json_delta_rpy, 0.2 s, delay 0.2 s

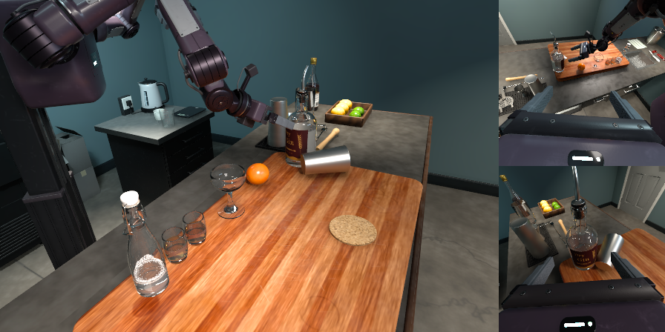R 607 -275 208, 82 28 -51, 33 -94 0, 110. L 417 89 447, 23 -78 -58, -94 -33 7, 110. Camera 327 -1044 495, 22 86 -47, 96 -27 -4

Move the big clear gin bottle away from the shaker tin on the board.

{"right": {"position": {"x": 11.0, "y": 4.1, "z": -11.1}}}
